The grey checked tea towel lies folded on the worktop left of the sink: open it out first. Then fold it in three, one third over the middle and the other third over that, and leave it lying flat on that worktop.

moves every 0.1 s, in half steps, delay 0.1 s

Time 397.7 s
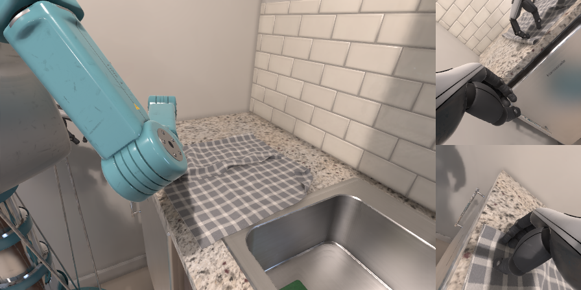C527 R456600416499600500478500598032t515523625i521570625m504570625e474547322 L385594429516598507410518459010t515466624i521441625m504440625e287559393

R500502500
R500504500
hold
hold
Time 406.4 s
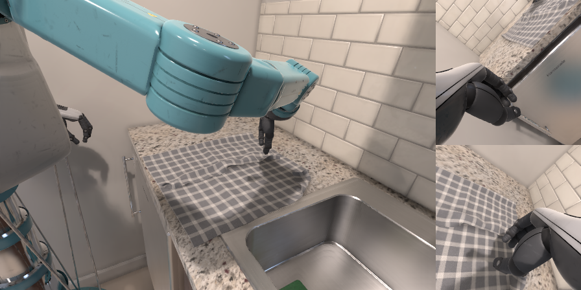C527 R536573392499600500504500600032t515524624i521570625m504570625e493514312 L385594429516598507410518459010t515466624i521441625m504440625e287559393

R587486504500514500500
R573488501501510498500
R565492501501510498500
R563492502499510497500
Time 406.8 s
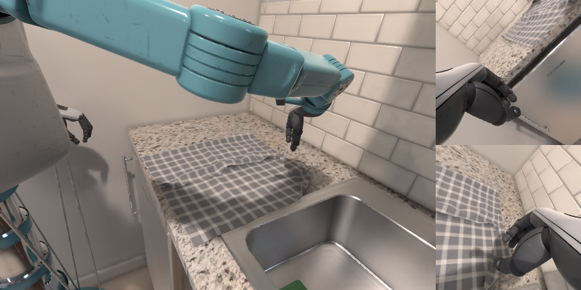C527 R554570392499600500513500599032t515524624i521570625m504570625e499510323 L385594429516598507410518459010t515466624i521441625m504440625e287559393

R563490502499510497500
R558490505501508498500
R547492505501506498500
R532494506500506500500
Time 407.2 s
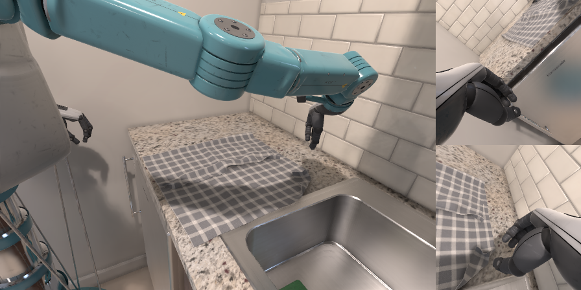C527 R566569393500600500520500598032t515524624i521570625m504570625e501512337 L385594429516598507410518459010t515466624i521441625m504440625e287559393

hold
hold
hold
hold
